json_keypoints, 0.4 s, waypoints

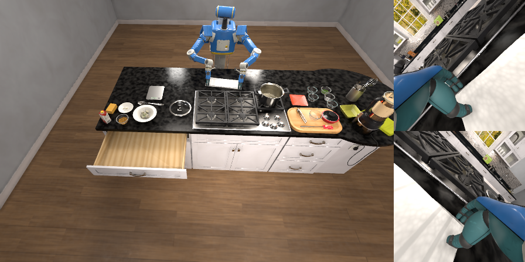R 704 -175 935, 0 0 -100, 99 -12 0, 47, tips 15 16 125, 21 78 125, 4 78 125. L 751 167 935, 0 0 -100, -99 13 0, 47, tips 15 -16 125, 21 -78 126, 4 -78 125. Base. Camera 2473 -220 2349, -61 -3 -79, -4 100 -1
{"right": {"points": [704.4, -175.3, 1054.9, 670.8, -170.9, 935.0, 737.0, -179.2, 934.8], "thumb": [15.1, 16.2, 124.6], "index": [20.8, 77.5, 125.0], "middle": [4.3, 78.3, 125.0]}, "left": {"points": [750.8, 166.5, 1054.9, 717.6, 171.0, 935.0, 784.0, 162.7, 934.9], "thumb": [14.9, -15.9, 124.5], "index": [21.2, -77.6, 125.5], "middle": [3.8, -77.9, 125.5]}, "base": [0.0, 0.0, 0.000]}

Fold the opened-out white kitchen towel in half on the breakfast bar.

{"right": {"points": [698.3, -175.1, 1054.4, 671.5, -171.5, 934.5, 724.6, -178.1, 934.3], "thumb": [15.0, 23.3, 123.7], "index": [20.7, 70.6, 125.1], "middle": [4.4, 70.6, 125.0]}, "left": {"points": [744.9, 167.5, 1054.3, 719.2, 170.8, 934.2, 771.3, 164.3, 934.4], "thumb": [14.9, -23.6, 124.6], "index": [21.2, -68.9, 125.6], "middle": [3.9, -69.9, 125.5]}, "base": [0.0, -0.2, 0.000]}
